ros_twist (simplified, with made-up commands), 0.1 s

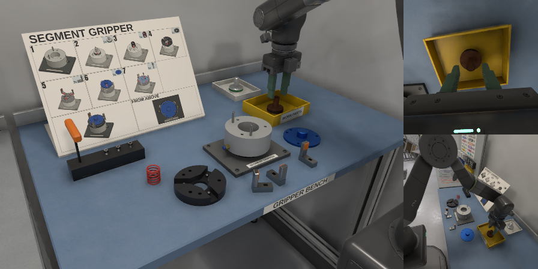R 601 -117 66, 0 0 -100, -1 -100 0, 41. Base. Camera -38 579 459, 72 -48 -51, -55 -84 1

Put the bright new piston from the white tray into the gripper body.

twist: {linear: {x: 0.126, y: 0.002, z: 0.096}, angular: {x: 0.00, y: 0.00, z: 0.00}}
gripper: {position: 0.041}
cmd_vel: {linear: {x: 0.000, y: 0.000}, angular: {z: 0.00}}
